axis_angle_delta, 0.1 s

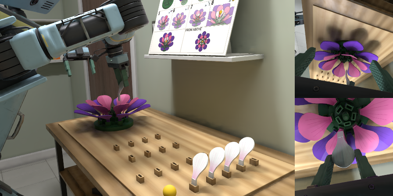R 496 -34 189, 21 -1 -98, 0 100 -1, 43. L 401 204 225, 2 -44 -90, 100 8 -2, 110. Base. Camera 4 -1014 351, 52 83 -21, 84 -53 -4

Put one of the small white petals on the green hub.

right position: -0.1 1.7 -2.5; rotation: 0.81 -0.47 0.36 0.3; gripper: 3.3
left position: 0.0 -0.1 0.0; rotation: -0.86 -0.52 -0.01 0.1
base: 0.0 0.0 0.0
